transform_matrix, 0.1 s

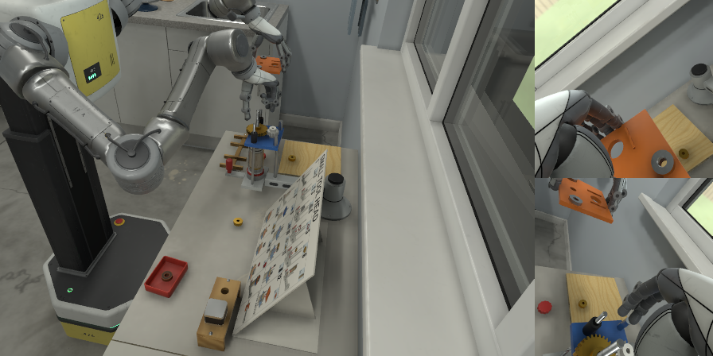R 597 -2 307, 1 2 -100, 62 79 2, 69, tips 12 8 134, 26 94 135, 7 93 135, -11 43 71. L 572 251 340, 0 0 -100, -100 -1 0, 91, tips 10 2 134, 25 -106 136, 7 -105 136, -11 -106 131. Base. Camera 779 -954 816, -12 78 -61, 98 19 5
right matrix: -0.788 0.616 0.015 0.597 0.616 0.788 0.015 -0.002 -0.002 0.021 -1.000 0.307; gripper: 0.069; thumb: 0.012 0.008 0.134; index: 0.026 0.094 0.135; middle: 0.007 0.093 0.135; ring: -0.011 0.043 0.071
left matrix: 0.007 -1.000 -0.001 0.572 -1.000 -0.007 0.000 0.251 0.000 0.001 -1.000 0.340; gripper: 0.091; thumb: 0.010 0.002 0.134; index: 0.025 -0.106 0.136; middle: 0.007 -0.105 0.136; ring: -0.011 -0.106 0.131
base: 0.000 0.000 0.000

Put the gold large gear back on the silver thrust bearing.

right matrix: -0.788 0.616 0.012 0.597 0.616 0.788 0.014 -0.003 -0.001 0.019 -1.000 0.330; gripper: 0.070; middle: 0.007 0.094 0.135; ring: -0.011 0.044 0.071
left matrix: 0.007 -1.000 -0.001 0.572 -1.000 -0.007 0.003 0.251 -0.003 0.001 -1.000 0.341; gripper: 0.076; thumb: 0.008 -0.020 0.135; index: 0.025 -0.097 0.138; middle: 0.006 -0.098 0.136; ring: -0.011 -0.101 0.132
